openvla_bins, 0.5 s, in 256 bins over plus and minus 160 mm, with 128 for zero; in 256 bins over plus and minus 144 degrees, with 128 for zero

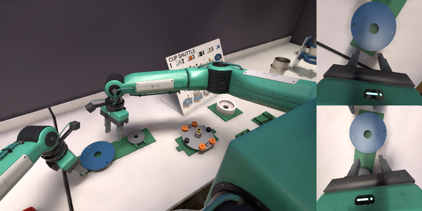R -181 113 699, -16 87 46, -77 -40 49, 56. L -289 219 629, 16 62 77, 77 41 -49, 56. Base. Camera 1471, 0 -77 -64

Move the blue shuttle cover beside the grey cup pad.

122 158 151 128 128 128 131 129 137 137 128 128 128 130 128 128 128
